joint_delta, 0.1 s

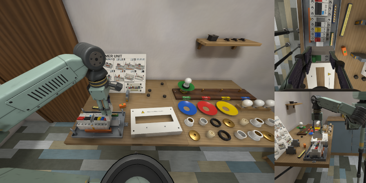R joints -94 106 60 127 59 103 49, 517 143 165, 0 0 -100, 100 3 0, 44. Torso joints 580. Base. Head 0 42. Camera 240 0 517, 74 0 -67, 0 -100 0

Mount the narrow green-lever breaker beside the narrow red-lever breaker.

R495481514520519494514491 B500500500
